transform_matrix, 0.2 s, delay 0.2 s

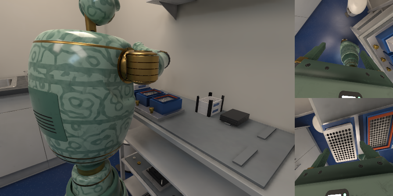R 526 88 153, 0 0 -100, -36 -93 0, 96. L 380 346 218, 0 0 -100, 29 -96 0, 110. Base. Camera -368 -533 400, 80 50 -33, 53 -85 1
right matrix: 0.934 -0.357 0.004 0.526 -0.357 -0.934 0.000 0.088 0.004 -0.001 -1.000 0.153; gripper: 0.096
left matrix: 0.958 0.288 0.004 0.380 0.288 -0.958 0.003 0.346 0.005 -0.001 -1.000 0.218; gripper: 0.110
base: 0.000 0.000 0.000

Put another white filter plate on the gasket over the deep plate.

right matrix: 0.934 -0.356 0.001 0.534 -0.356 -0.934 -0.001 0.007 0.002 0.000 -1.000 0.175
left matrix: 0.958 0.288 0.004 0.380 0.288 -0.958 0.004 0.345 0.005 -0.002 -1.000 0.219
